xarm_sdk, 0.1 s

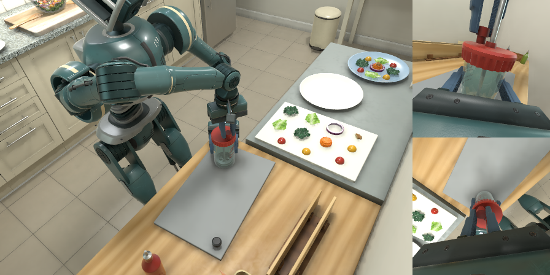R 422 -1 1035, 0 0 -100, -63 -78 0, 21. L 403 -1 947, 53 -85 0, -85 -53 0, 71. Base. Camera 791 -590 1715, -43 56 -71, 83 55 -7
right.set_servo_cartesian([421.9, -0.9, 1035.1, -179.8, -0.1, -38.8])
right.set_gripper_position(162)
left.set_servo_cartesian([403.5, -1.0, 947.4, -115.7, -89.7, -122.5])
left.set_gripper_position(546)
base.move(0.0, 0.0, 0.0)

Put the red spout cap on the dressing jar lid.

right.set_servo_cartesian([420.6, -0.5, 1032.1, -179.8, -0.2, -38.8])
right.set_gripper_position(0)
left.set_servo_cartesian([403.3, -1.0, 947.3, -98.2, -89.6, -139.9])
left.set_gripper_position(425)
